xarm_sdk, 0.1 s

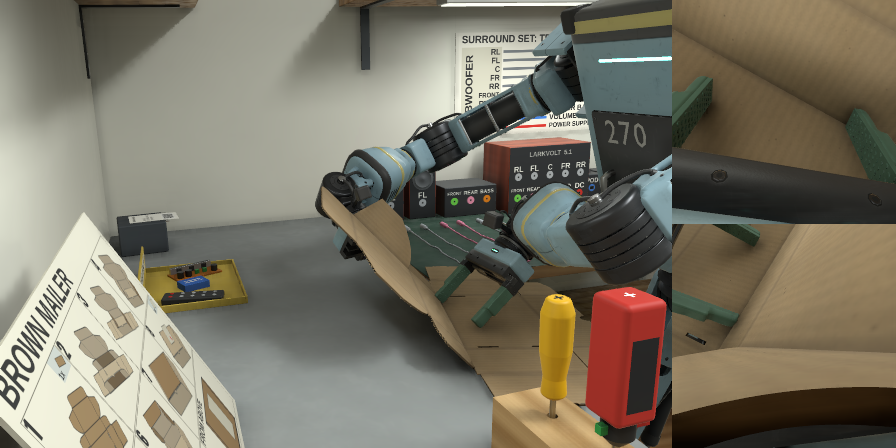R 455 -178 877, -30 77 -57, 93 36 0, 0. L 370 -91 840, 75 6 -66, 8 -100 0, 110. Base. Camera 819 807 1230, -25 -94 -24, -96 26 -3
right.set_servo_cartesian([455.1, -177.6, 877.0, -179.7, -55.4, 110.7])
right.set_gripper_position(0)
left.set_servo_cartesian([370.4, -91.3, 839.6, 179.8, -48.8, 4.8])
left.set_gripper_position(850)
base.move(0.0, 0.0, 0.0)

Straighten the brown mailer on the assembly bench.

right.set_servo_cartesian([451.8, -177.4, 872.2, -179.7, -51.9, 110.0])
right.set_gripper_position(1)
left.set_servo_cartesian([370.9, -91.1, 839.0, 179.8, -48.7, 4.9])
